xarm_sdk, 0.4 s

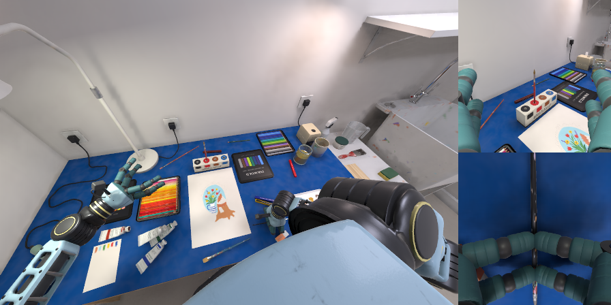R 190 -331 -7, 0 0 -100, 90 -43 0, 0, tips 19 -6 108, 19 6 108, -19 6 108, -19 -6 108. L 521 25 295, 38 -93 0, -93 -38 0, 112, tips 19 66 131, 19 -66 131, -19 -66 131, -19 66 131. Base. Head -34 49. Camera 116 -44 740, 54 -37 -75, -56 -83 0
right.set_servo_cartesian([190.1, -331.0, -6.9, 179.9, 0.1, 64.8])
right.set_gripper_position(0)
right.move_thumb(18.6, -6.4, 108.2)
right.move_index(18.6, 5.9, 108.4)
right.move_middle(-18.6, 6.1, 108.3)
right.move_ring(-18.6, -6.4, 108.0)
left.set_servo_cartesian([521.1, 24.8, 295.0, -170.8, -89.8, -77.2])
left.set_gripper_position(850)
left.move_thumb(18.6, 66.0, 131.1)
left.move_index(18.6, -66.1, 131.0)
left.move_middle(-18.6, -66.1, 131.1)
left.move_ring(-18.6, 66.1, 131.1)
base.move(0.0, 0.0, 0.0)
head.move(-34.3, 48.8)

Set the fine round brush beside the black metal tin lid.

right.set_servo_cartesian([189.4, -332.3, 0.6, 180.3, -0.5, 64.8])
right.set_gripper_position(3)
right.move_thumb(18.6, -4.6, 107.3)
right.move_index(18.6, 3.0, 106.9)
right.move_middle(-18.6, 3.2, 106.8)
right.move_ring(-18.6, -4.3, 106.3)
left.set_servo_cartesian([521.2, 24.7, 295.1, -169.6, -89.8, -78.4])
base.move(0.1, 0.0, 0.0)
